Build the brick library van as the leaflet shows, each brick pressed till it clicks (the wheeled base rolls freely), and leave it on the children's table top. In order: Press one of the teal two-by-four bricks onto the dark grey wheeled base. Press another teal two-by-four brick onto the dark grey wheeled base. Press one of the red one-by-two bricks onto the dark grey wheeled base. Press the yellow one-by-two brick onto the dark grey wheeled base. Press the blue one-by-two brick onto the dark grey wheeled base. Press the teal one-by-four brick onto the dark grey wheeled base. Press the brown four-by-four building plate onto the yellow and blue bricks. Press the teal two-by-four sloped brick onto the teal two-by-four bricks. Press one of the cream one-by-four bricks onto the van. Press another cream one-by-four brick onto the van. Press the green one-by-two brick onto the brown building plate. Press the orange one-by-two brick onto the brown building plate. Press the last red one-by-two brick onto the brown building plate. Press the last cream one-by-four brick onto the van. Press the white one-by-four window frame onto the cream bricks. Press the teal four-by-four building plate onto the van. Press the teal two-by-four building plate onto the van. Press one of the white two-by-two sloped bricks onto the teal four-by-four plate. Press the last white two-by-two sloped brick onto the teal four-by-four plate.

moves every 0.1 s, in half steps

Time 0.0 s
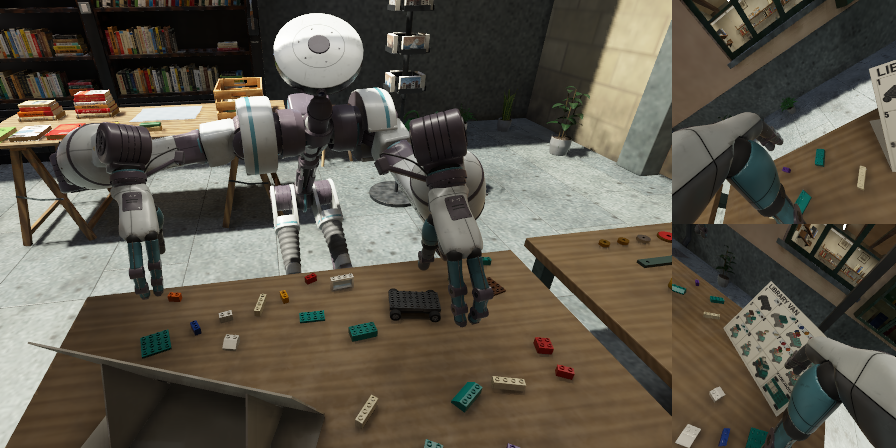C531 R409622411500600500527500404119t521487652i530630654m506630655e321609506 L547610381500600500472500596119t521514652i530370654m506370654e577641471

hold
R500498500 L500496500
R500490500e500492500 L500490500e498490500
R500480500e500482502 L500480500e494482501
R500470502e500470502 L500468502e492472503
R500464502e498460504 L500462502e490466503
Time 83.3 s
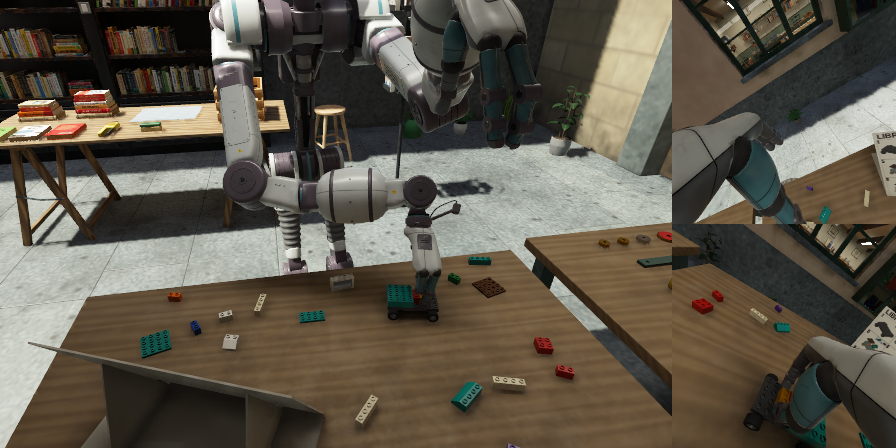C531 R556667442498600499494499400010t522538652i523580654m508556578e444614489 L546537380500600500473500596119t521514652i530370654m506370654e561559487

hold
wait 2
R500504502
R500508502
R500510502
R500512502
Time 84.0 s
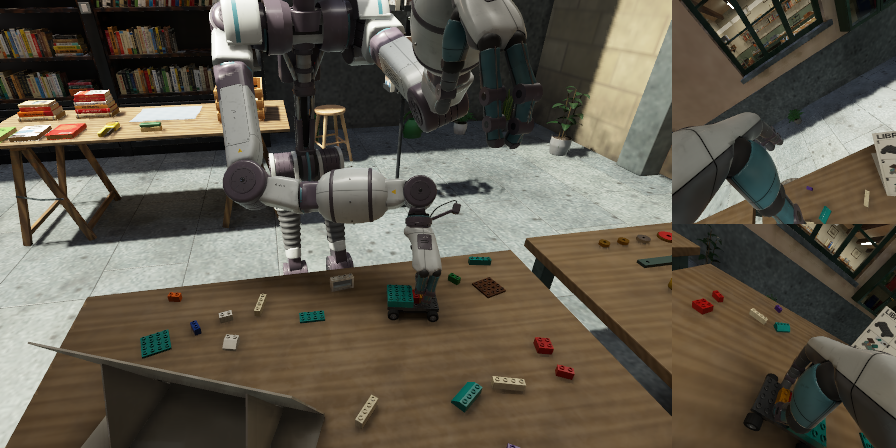C531 R556667442499600499494499400010t522538652i523580654m508556578e444614489 L546537381500600500473500596119t521514652i530370654m506370654e561559487

R500514500
R500516500
hold
hold
hold
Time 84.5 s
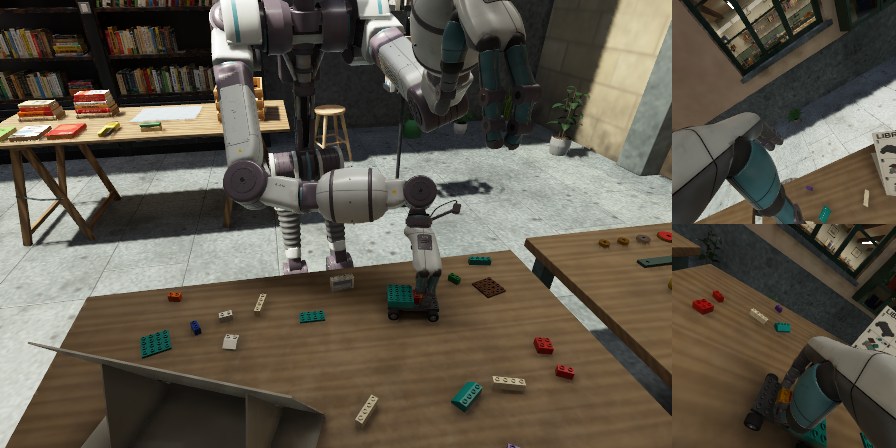C531 R556667442499600499494499400010t522538652i523580654m508556578e444614489 L546538381500600500473500596119t521514652i530370654m506370654e561559487

hold
hold
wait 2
R498510500
R498506500
R498502500
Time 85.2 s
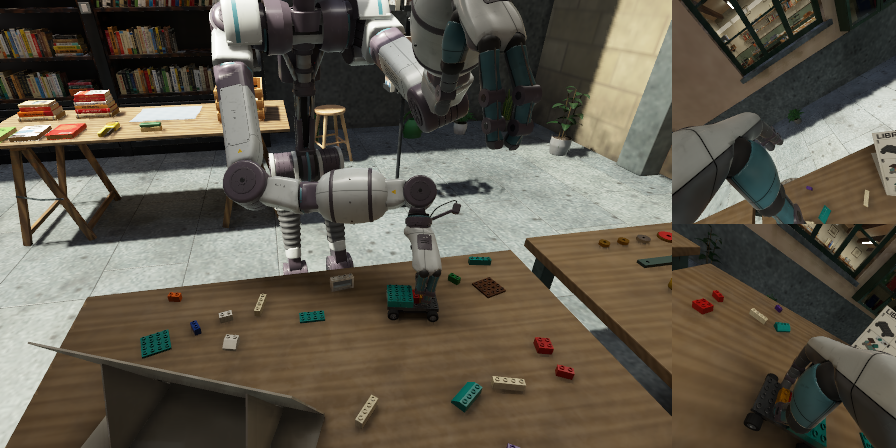C531 R556667442499600500494499400010t522538652i523580654m508556578e444614489 L546538380500600500473500596119t521514652i530370654m506370654e561559487

R500496500t502517495i503482495
Rt501506499i501494499
Rt499500500i500501500
Rt500499500
Ri500501500
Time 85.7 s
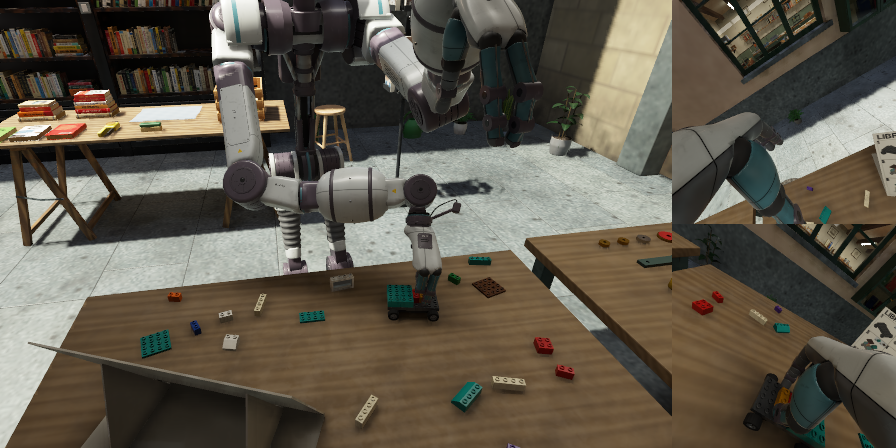C531 R556666442498600499494499400013t522536653i523583654m508556578e444614489 L546537381500600500473500596119t521514652i530370654m506370654e561559487

hold
Rt500498500i499502500
Rt500498499
hold
hold
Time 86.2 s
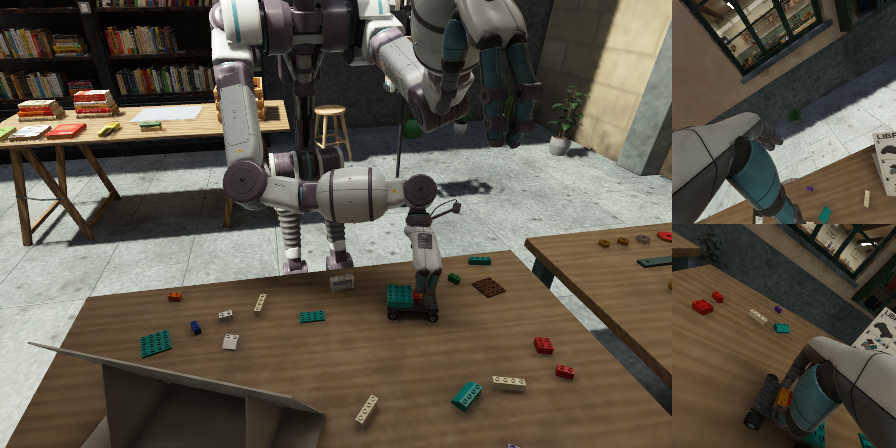C531 R556666442498600499494499400017t522533652i523585654m508556578e444614489 L546537380500600500473500596119t521514652i530370654m506370654e561559487

R498502502
R496498502
R496496500t500498501m500498515
Rt499501501i500496500
hold
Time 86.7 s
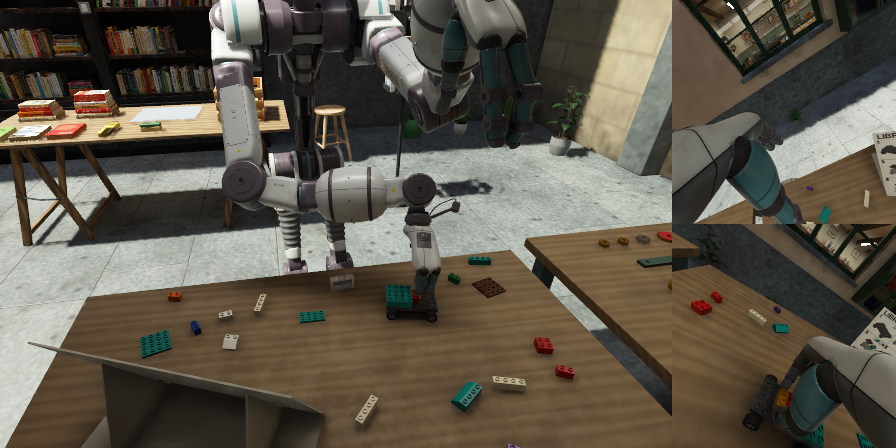C531 R555666442498600499494499400016t522532653i523584654m509553590e443614489 L546537380500600500473500596119t521514652i530370654m506370654e561559487

Rt500503501
R500502502t500499500i500499500
R500504502t501511497i502488497m500500498
R500508500t502524493i504476493m500499496
R500510500t504532489i506468488
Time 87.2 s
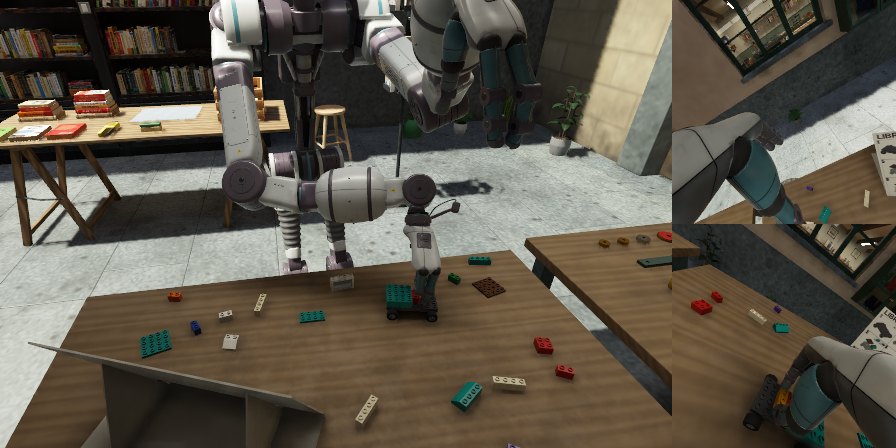C531 R556666442498600499494499400012t521535653i523581654m509554590e443614489 L546537380500600500473500596119t521514652i530370654m506370654e561559487

R500512500t503531489m500500496
R498512500t503532489i504469488m500500496
R498512498m500500496
Rt503531489m500500496
Rt504530489i505471489m500500496
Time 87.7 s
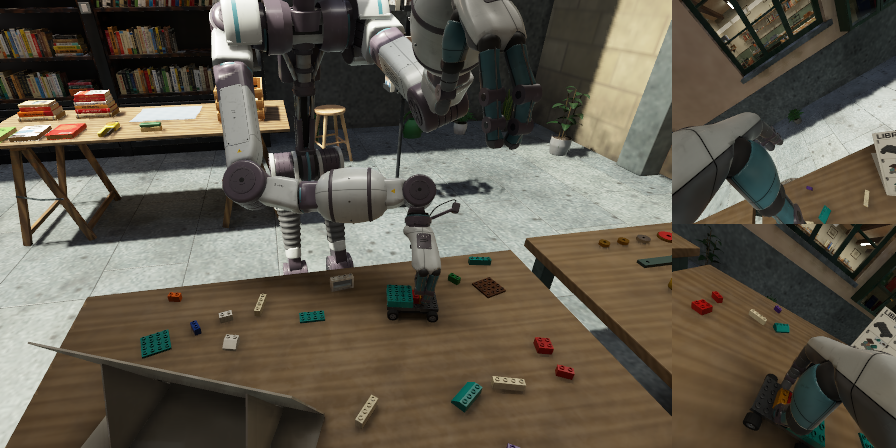C531 R556666442499600499494499400011t521535653i523580654m509554584e443614489 L546537381500600500473500596119t521514652i530370654m506370654e561559487

Rt504529490i505473490m500500496
Rt504528491i505474491m500500497
Rt504527491m500501497
hold
Ri503474491m500502498
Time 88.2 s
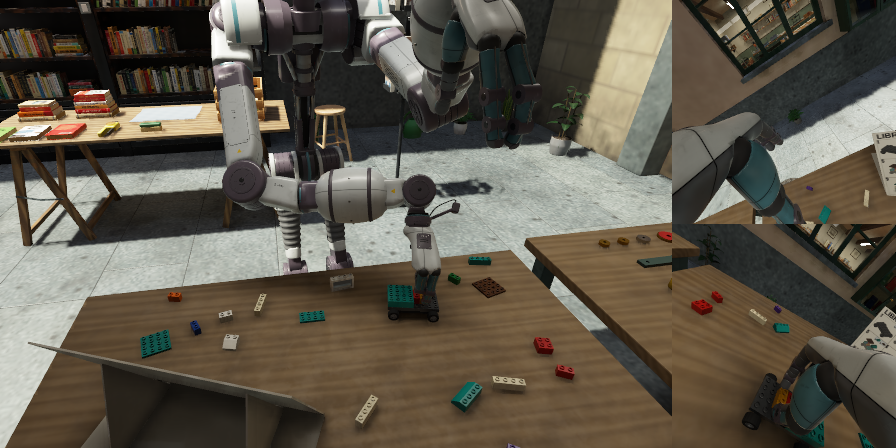C531 R556666442499600499494499400012t522535653i525580654m509555579e443614489 L546537381500600500473500596119t521514652i530370654m506370654e561559487

hold
hold
hold
hold
R498504500t503523493i503478493
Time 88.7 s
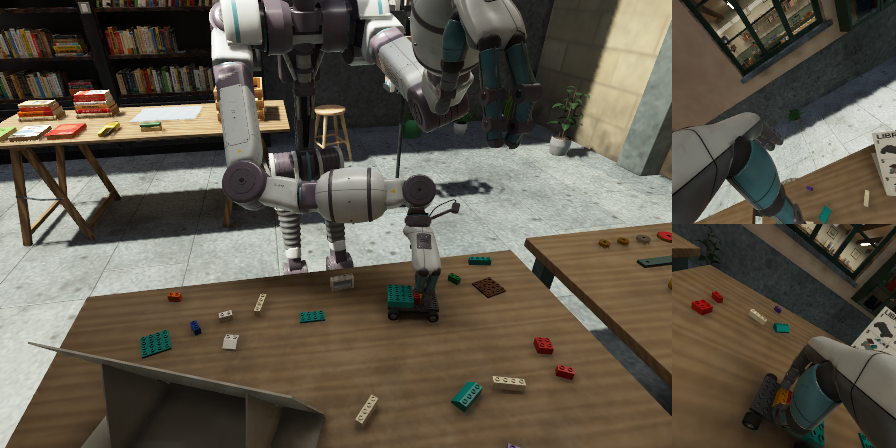C531 R556666442499600499494499400013t522535653i524580654m509556578e443614489 L546537381500600500473500596119t521514652i530370654m506370654e561559487

R498500500t501510498i501491498
R498498500t500499500i500499500
Ri500501500
R500498500
R502494500i500499500e501492492
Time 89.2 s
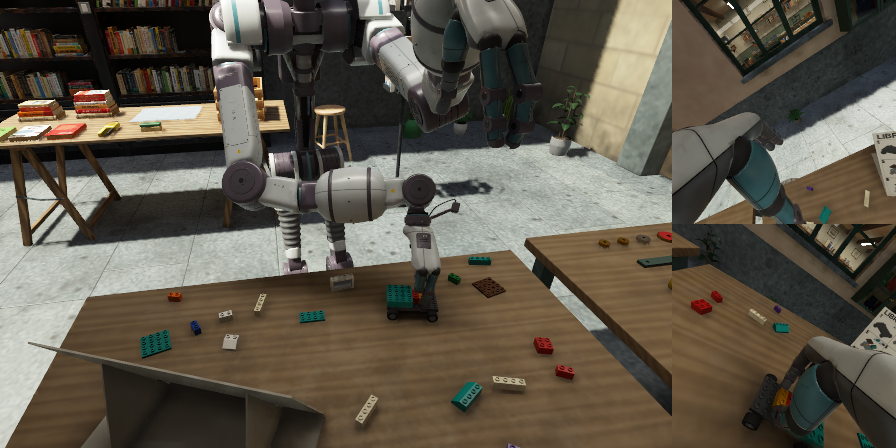C531 R555666442498600499494499400016t522533653i523583654m509556578e443614489 L546537380500600500473500596119t521514652i530370654m506370654e561559487

R500476500t500500499i500500499
R494462497500498500500t500496500i500504500
R464456495500494500500t500490500i499510500m500499506
R427464489500490500500t500492501i499508501m500498509
R389478486502486500500i499504500m500499510e379490481
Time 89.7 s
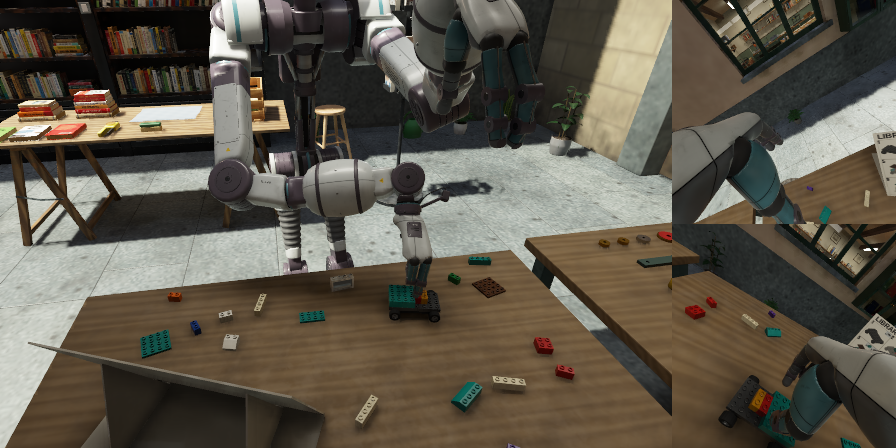C531 R549658441498600498498498400027t522525653i523591655m509554584e435612485 L547537380500600500473500596119t521514652i530370654m506370654e561559487

R371492484502482500500m500500507e357486487
R363498483502482500500i499500500m500500505e348482494
R363500487502482500500m500500503e347478504
R363500485502482500500m500500502e346470510
R363500483502480500500e348460516
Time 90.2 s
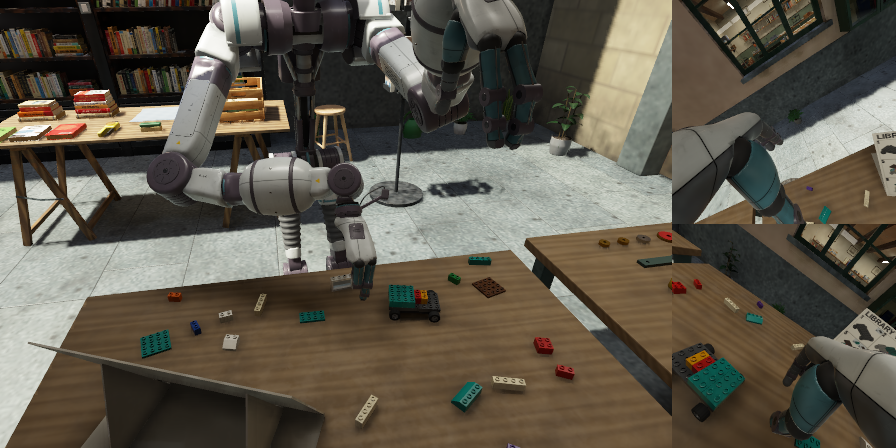C531 R513656437499600498515498401028t522524653i522591655m509554592e398607485 L546537380500600500473500596119t521514652i530370654m506370654e561559487

R361502481502482500500e351452520
R363502481502482500500e357444527
R365502483502482498500e363438531
R369502484502482498500e370432536
R371506488502482500500e378428541
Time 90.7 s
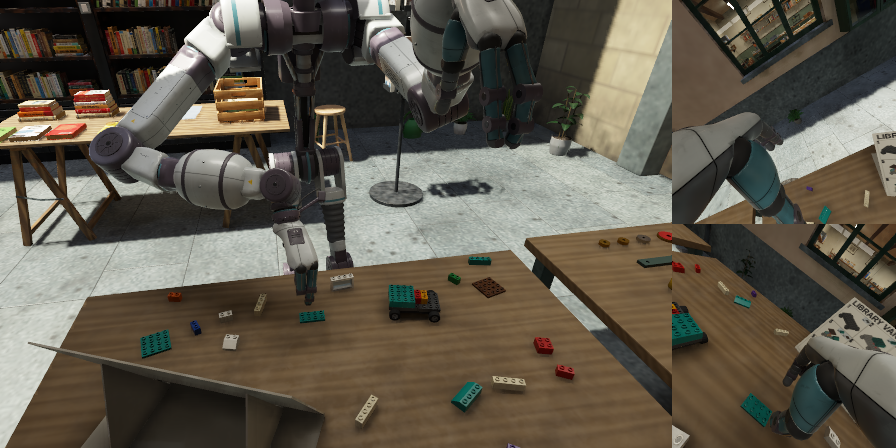C531 R482656433499600499530499404028t522524653i522591655m509554592e363593492 L546537380500600500473500596119t521514652i530370654m506370654e561559487

R369502484502482500500e385422544
R365498481502482498500e391414546
R361500481502482498500e397410549
R359502479502482498500e407408550
R362502477502482498500e421410547
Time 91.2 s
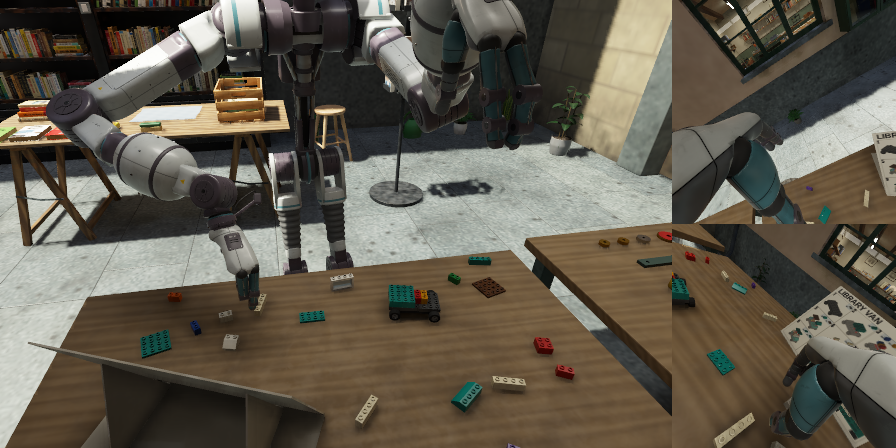C531 R445656429499600499546499411028t522524653i522591655m509554592e337572503 L546537380500600500473500596119t521514652i530370654m506370654e561559487

R362504477502482500500e431412546
R366506477502482500500
R379520481502484498500
R401534483500486498500
R441548490
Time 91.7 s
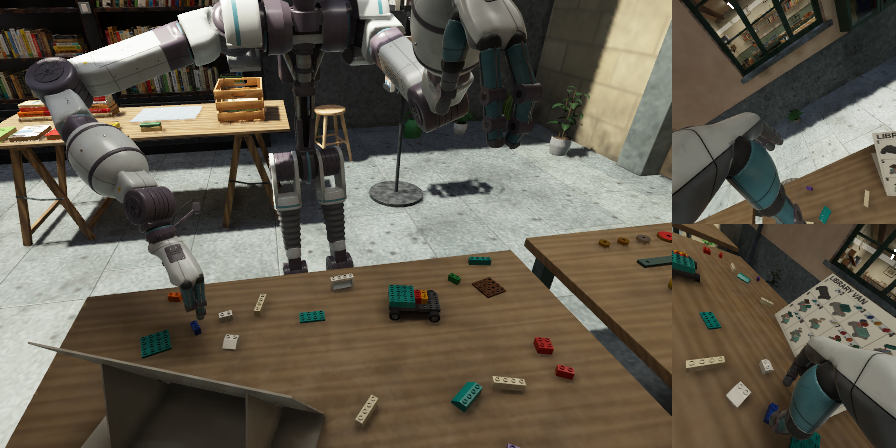C531 R418660425500600500558500418028t522524653i522591655m509554592e324555513 L546537381500600500473500596119t521514652i530370654m506370654e561559487

R477544492
R500530498502500500500
hold
hold
hold
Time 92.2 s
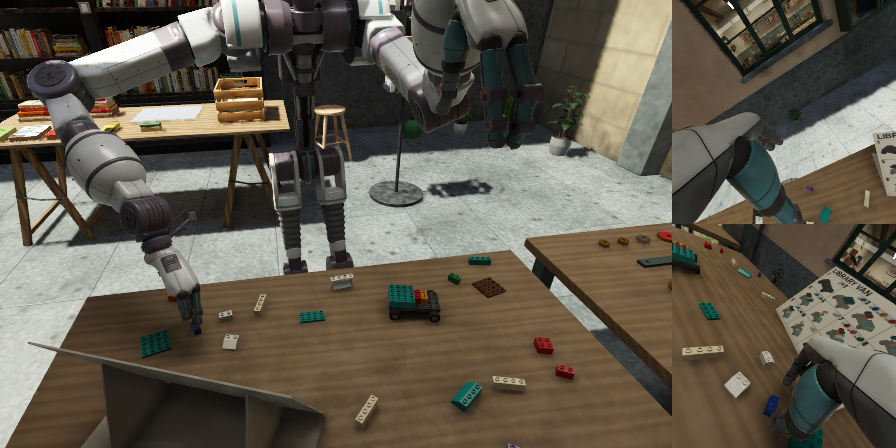C531 R415666423500600500559500419028t522524653i522591655m509554592e325557512 L546537380500600500473500596119t521514652i530370654m506370654e561559487

hold
hold
hold
hold
hold
R500510500
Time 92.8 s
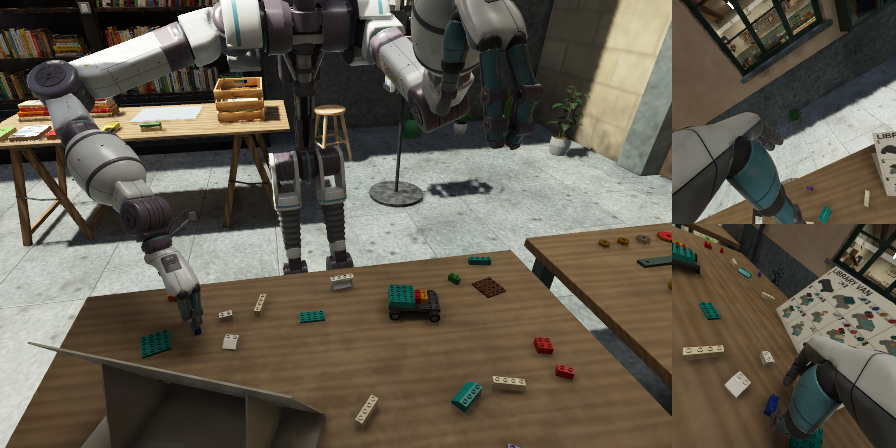C531 R415666424500600500558500419028t522524653i522591655m509554592e325557512 L546537380500600500473500596119t521514652i530370654m506370654e561559487

R500520500
R500530498
R500532498
R500530498
R500524500
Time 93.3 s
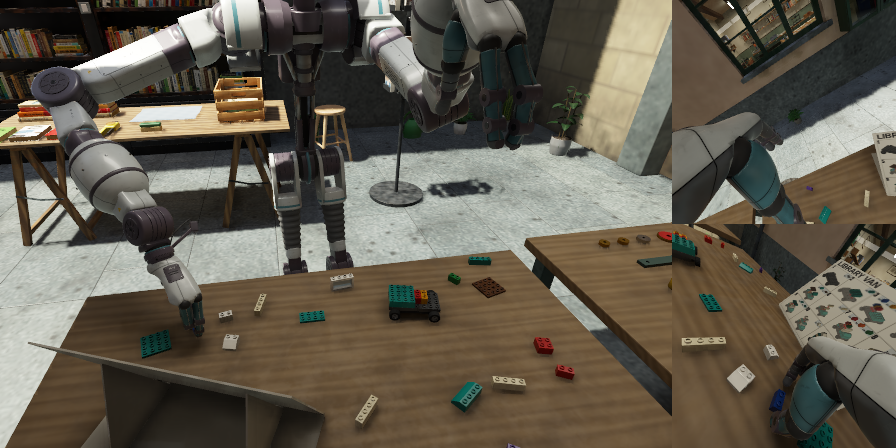C531 R415673423500600500559500419028t522524653i522591655m509554592e327560511 L546537380500600500473500596119t521514652i530370654m506370654e561559487

R500514500
hold
R500500500
Rt500502500i500498500
Rt500506500i501494500
Rt500509500i501491500
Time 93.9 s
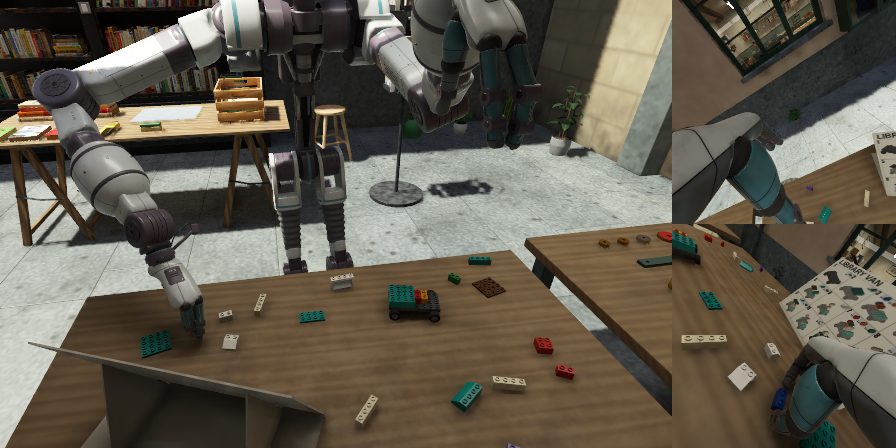C531 R415674423500600500558500419023t522528653i522588655m509554592e327562511 L546537380500600500473500596119t521514652i530370654m506370654e561559487

Rt500511500
Rt500504500i501495500
Rt500504500i501496500
Rt501510497i502488497m500500499
Rt502523493i503477493m500500496
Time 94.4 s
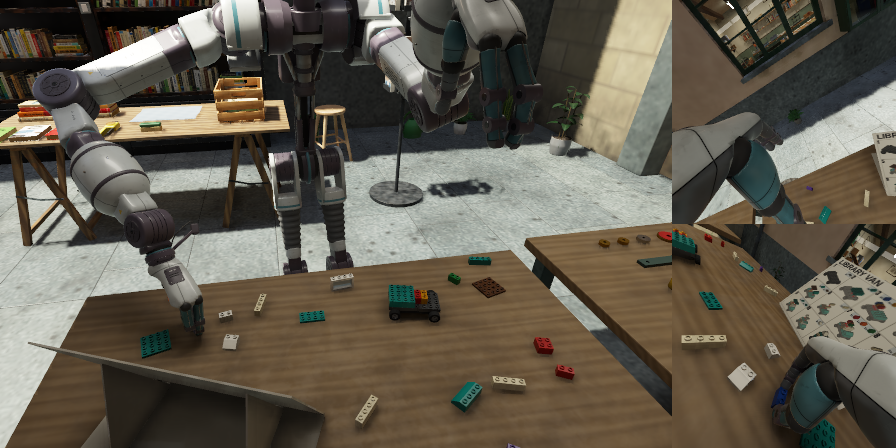C531 R415674423500600500558500419013t522534653i524581655m509554592e327561511 L546537380500600500473500596119t521514652i530370654m506370654e561559487

Rt503529490i505471490
Rt502526491i504474491m500500496
Rt503526491i504473490m500500496
Rt503525492i502474491m500500496
Rt504524492m500500496
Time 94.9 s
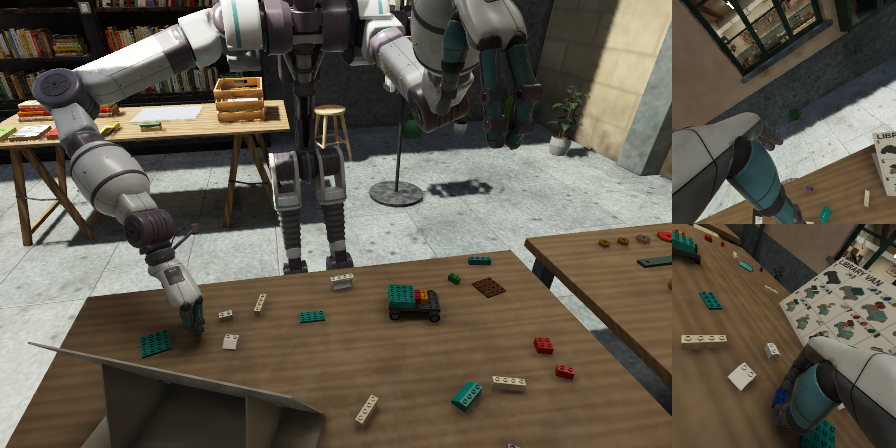C531 R415674423500600500558500419012t521536653i523581655m509554585e327561511 L546537380500600500473500596119t521514652i530370654m506370654e561559487

Rt504524493i504475492m500500496
R500488502t504523493i504477492m500500496
R500468504t503522494i504477493m500500496
R506440503i504478493m500501497
R520418502500502500500t502521494i503478493
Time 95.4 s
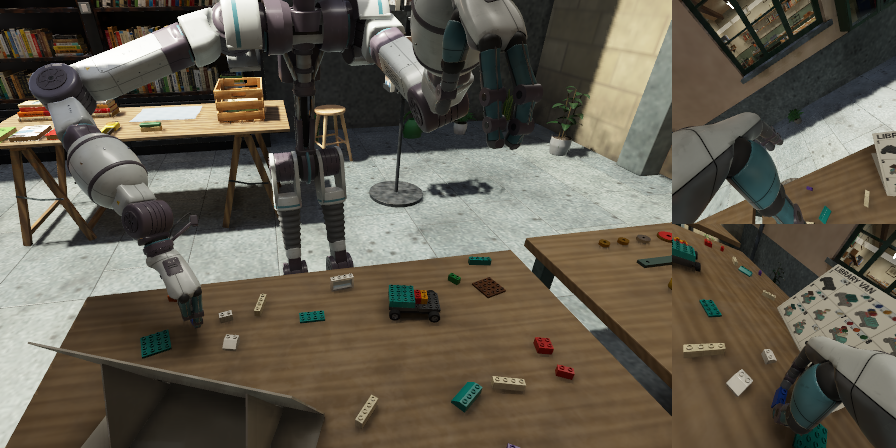C531 R415668424500600500558500419012t522535653i524581655m509555579e325558512 L546537380500600500473500596119t521514652i530370654m506370654e561559487

R546414504500506500500m500501499
R577428509500510500500i503479494e510500483
R607456516502514500500
R627480516500516500500
R637496519500518500500t503519495i503480494
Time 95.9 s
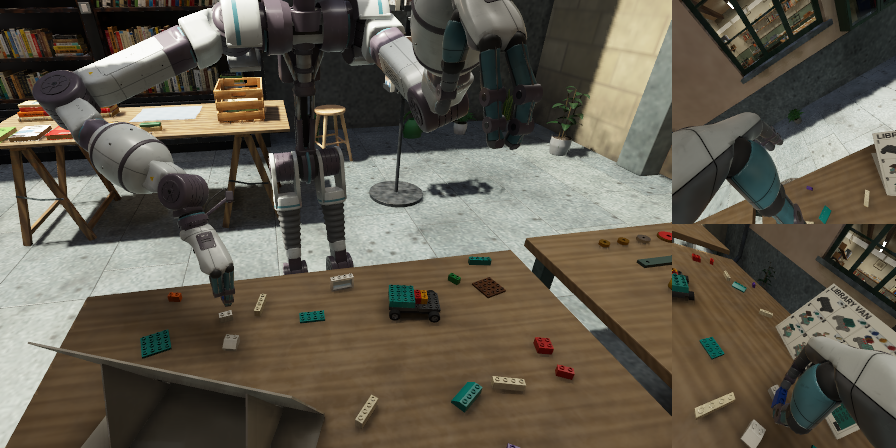C531 R439653427500600500549500413013t521535653i523581655m509556578e329562507 L546538380500600500473500596119t521514652i530370654m506370654e561559487

R641502519500520500500t503518495i503481494
R645500517500520500500e592592444
R649502520500520500500t502517496i502482495e606592442
R649502518498520502500e618592443
R651504518500520502500t502518495e629590448
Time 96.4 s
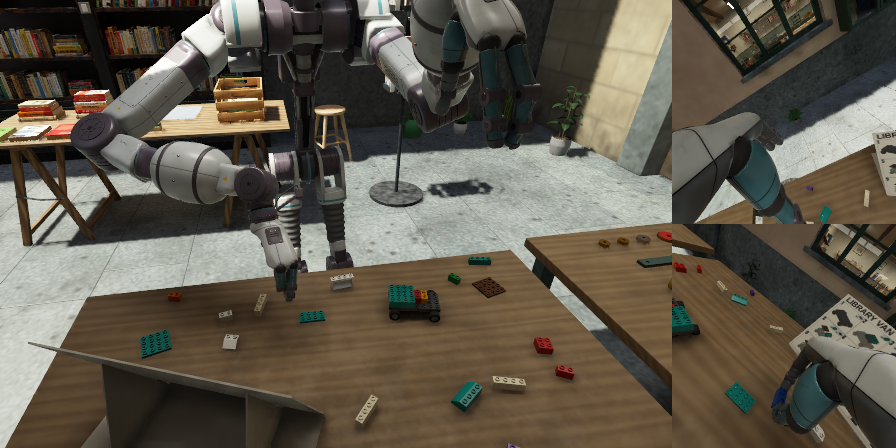C531 R475654431500600500533500406013t522535653i523581655m509556578e353585494 L546538380500600500473500596119t521514652i530370654m506370654e561559487

R651502516500520502500e641584453
R651498516498520502500e647574457
R645502517498518502500t502516495i502484495e650564464
R641502517498518502500e649556472
R639500517500520500500e653546478
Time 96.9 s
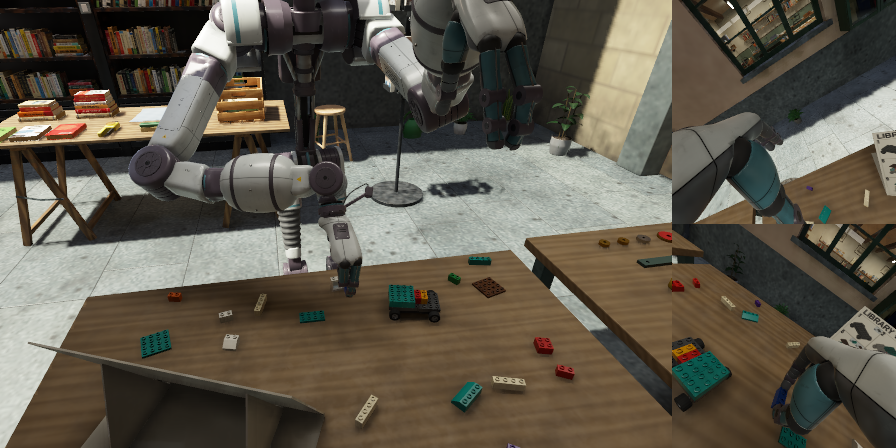C531 R511653435500600500516500401013t522535653i523581655m509556578e389602484 L546537380500600500473500596119t521514652i530370654m506370654e561559487

R645500521500520500500t502520494i503481494e658538485
R646502524500518502500t503525493i504476492e661532493
R644498523498518502500t503526492i504475491e663522499
R639496521498518500500e656512504
R633496518498518500500e650502510
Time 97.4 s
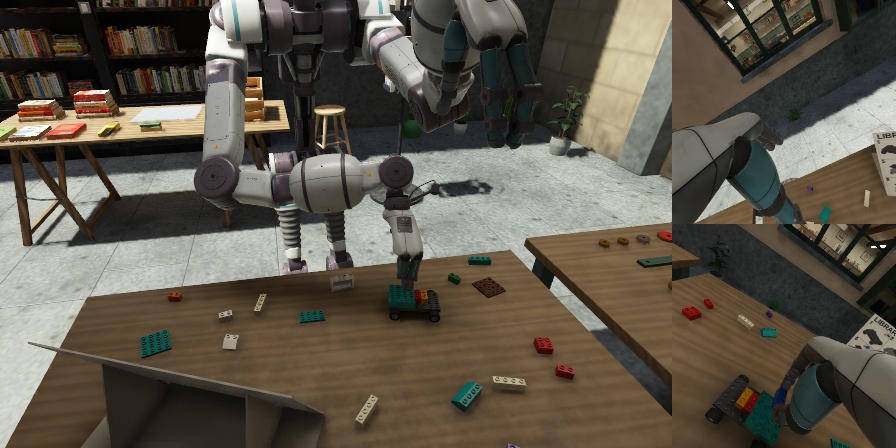C531 R547653440500600501500501400013t522535653i523580654m509556578e428609482 L546537380500600500473500596119t521514652i530370654m506370654e561559487

R609504514498514500500e623500513
R574516507498510500500e581500514
R534528501
R510530497
R500524498t503525492i504476492
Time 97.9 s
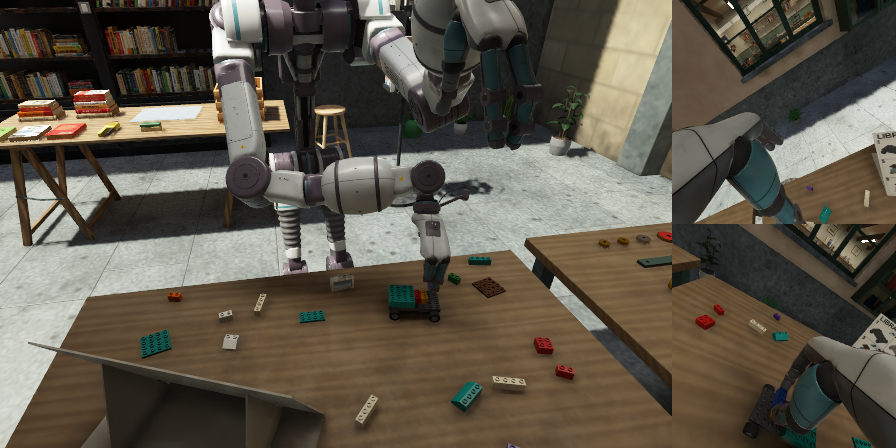C531 R560658441500600500493500400013t522535653i523580654m509556578e447610485 L546537380500600500473500596119t521514652i530370654m506370654e561559487

hold
hold
R500500500
hold
hold
hold
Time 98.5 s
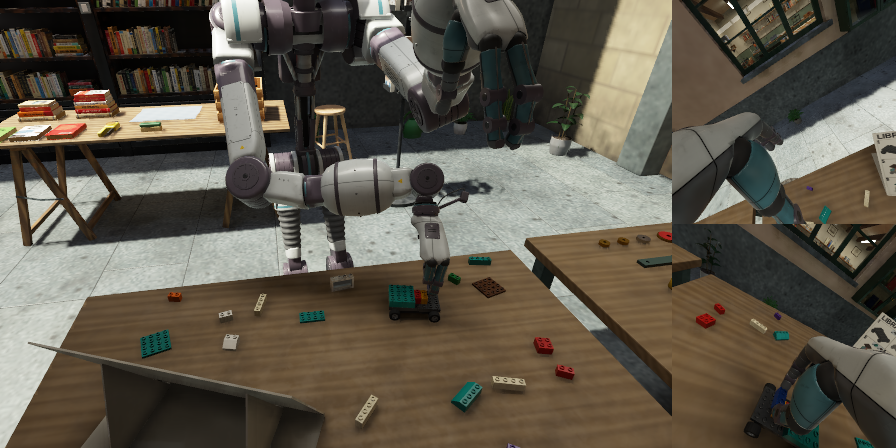C531 R560659441500600500494500400013t522535653i523580654m509556578e447610486 L546537380500600500473500596119t521514652i530370654m506370654e561559487

hold
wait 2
R502510498500504500500
R504518496498506500500
R504524498498506500500
R502522500
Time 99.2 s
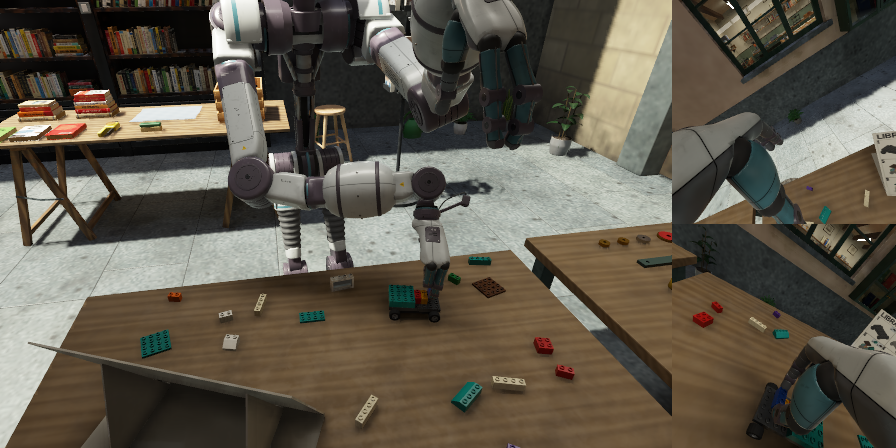C531 R560661441500600499491499400013t522535653i523580654m509556578e448611487 L546538380500600500473500596119t521514652i530370654m506370654e561559487

R498518502
R498514502
R496510500
R496508498
hold
